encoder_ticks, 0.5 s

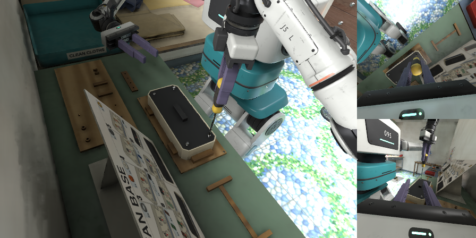R joints 73 69 -93 103 -8 69 74, 352 -124 145, -25 97 -7, 97 25 0, 44. L joints 97 45 -60 122 115 -117 -130, 323 188 213, 0 1 -100, 56 83 1, 29. Torso joints 275. Base. Camera 672 467 583, -42 -52 -74, -83 55 9
2884,2834,987,3222,1956,2828,2885,44,3155,2562,1368,3437,3357,722,572,29,275,0,0,2048

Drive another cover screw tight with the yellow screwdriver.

2884,2835,987,3222,1956,2828,2885,44,3162,2565,1363,3435,3361,725,435,0,275,0,0,2048
